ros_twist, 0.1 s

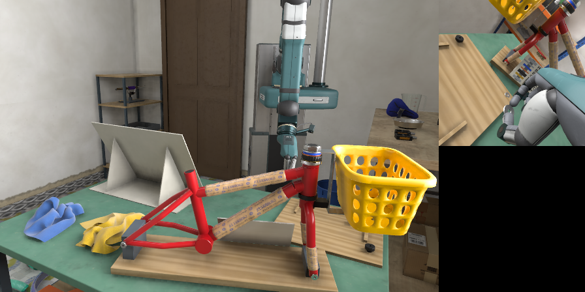R 479 -74 877, 0 0 -100, 98 -21 0, 6, tips 18 31 107, 18 61 108, 6 44 65. Base. Camera 1439 -322 1234, -97 2 -26, 2 100 2

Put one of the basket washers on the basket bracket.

twist: {linear: {x: 0.030, y: 0.012, z: 0.237}, angular: {x: 0.00, y: 0.00, z: 0.00}}
gripper: {position: 0.000}
thumb: {thumb_x: 0.000, thumb_y: 0.000, thumb_z: 0.000}
index: {index_x: 0.000, index_y: 0.000, index_z: 0.000}
middle: {middle_x: 0.000, middle_y: 0.000, middle_z: 0.000}
cmd_vel: {linear: {x: 0.000, y: 0.000}, angular: {z: 0.00}}
